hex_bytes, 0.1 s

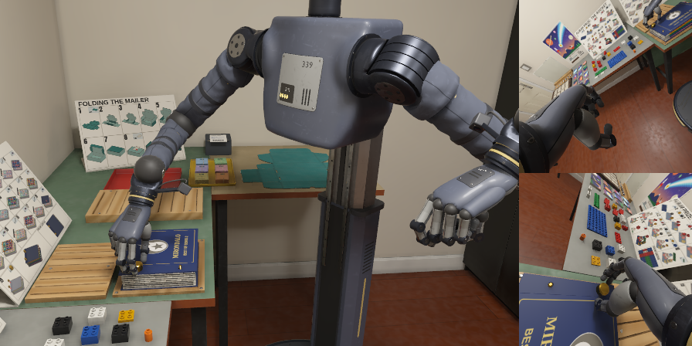R -274 561 882, -1 100 1, -29 1 -96, 37, tips 15 21 124, 23 73 126, 6 73 125, -10 41 64, -22 40 58. L 288 328 576, 0 100 0, 98 0 21, 22, tips 16 -21 107, 17 -73 108, 6 -44 74, -10 -40 66, -21 -39 60. Base. Camera 631, 1 35 94, 100 -2 0

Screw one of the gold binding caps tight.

7FC8018057FC7FC6869DA800800800800800800800800800800800800800800800800800800800800800C57800800800800800800800800800800800800800800800800800800
